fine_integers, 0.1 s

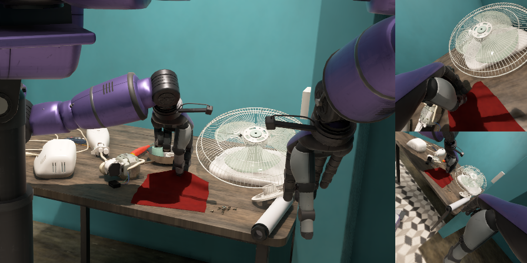R 657 -106 913, 0 0 -100, 42 91 0, 168, tips 26 -19 216, 37 182 218, 7 183 219, -22 184 213, -49 181 180. L 606 494 808, 0 -1 -100, -53 -85 1, 0, tips 28 -76 214, 41 -98 219, 11 -96 218, -18 -75 98, -39 -74 89. Camera -41 -1032 1406, 40 87 -27, 91 -41 5
65716,-10617,91258,6741,30669,-36,16800,2627,-1858,21617,3681,18241,21829,701,18316,21927,-2186,18389,21278,-4907,18079,17999,60568,49441,80842,30105,-8672,117,0,2823,-7635,21439,4127,-9803,21865,1055,-9559,21770,-1788,-7482,9793,-3868,-7375,8911

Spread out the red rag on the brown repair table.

65739,-10645,91247,6747,30660,-30,16800,2613,-1849,21619,3689,18233,21832,691,18310,21930,-2195,18379,21282,-4913,18070,18005,60045,48663,82453,30079,-8670,-23,0,2806,-8049,21312,4026,-9304,21765,1018,-9175,21561,-1749,-7506,9761,-3769,-7298,8928
